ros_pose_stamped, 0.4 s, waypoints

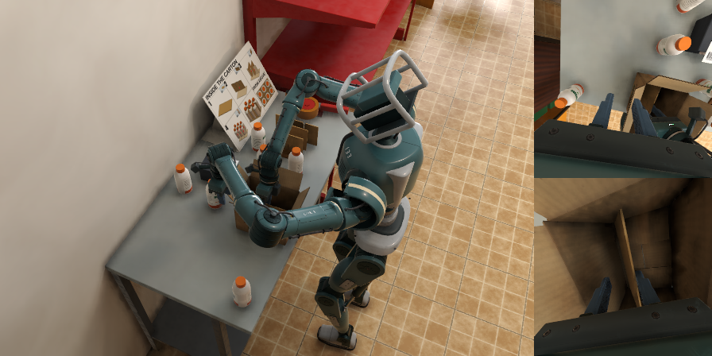R 373 153 989, 0 29 -96, 0 -96 -29, 42. L 465 267 1153, 0 0 -100, 0 -100 0, 33. Base. Camera -48 1089 2432, 25 -58 -78, -92 -39 -1
right_pose: {position: {x: 0.3734, y: 0.1534, z: 0.9891}, orientation: {x: -0.989, y: 0.002, z: -0.001, w: 0.148}}
right_gripper: {position: 0.0423}
left_pose: {position: {x: 0.4648, y: 0.2674, z: 1.1533}, orientation: {x: -1.000, y: -0.001, z: 0.002, w: 0.000}}
left_gripper: {position: 0.0326}
base: {forward: 0.0000, left: 0.0000, turn_left: 0.000}

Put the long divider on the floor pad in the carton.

right_pose: {position: {x: 0.3734, y: 0.1528, z: 0.9926}, orientation: {x: -0.989, y: 0.002, z: -0.001, w: 0.148}}
right_gripper: {position: 0.0460}
base: {forward: -0.0001, left: 0.0002, turn_left: 0.000}
